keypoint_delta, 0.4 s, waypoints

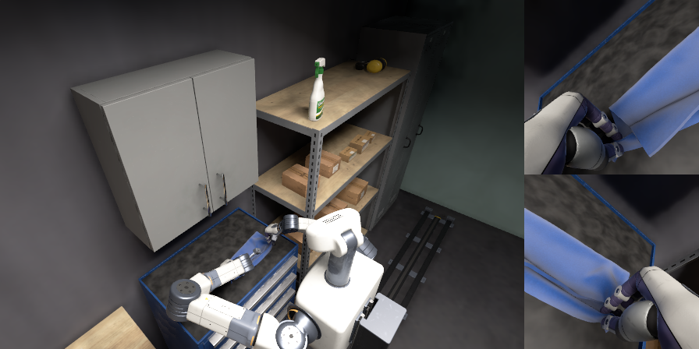R 26 1193 1044, 0 100 0, -75 0 66, 0, tips 13 40 125, 22 53 126, 4 54 126, -12 47 122, -28 49 109. L -164 1193 843, 0 100 0, 75 0 -66, 1, tips 14 -38 125, 20 -54 126, 4 -53 126, -12 -47 122, -27 -49 109. Base. Camera 1252, -1 59 81, 100 2 0

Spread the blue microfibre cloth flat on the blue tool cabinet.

R503440486489500511489498510t507538480i497479490m501488495r500500500l500500501 L506440484486500512493499506t506461480i500522490m501512494r500500500l500500500 B500500500
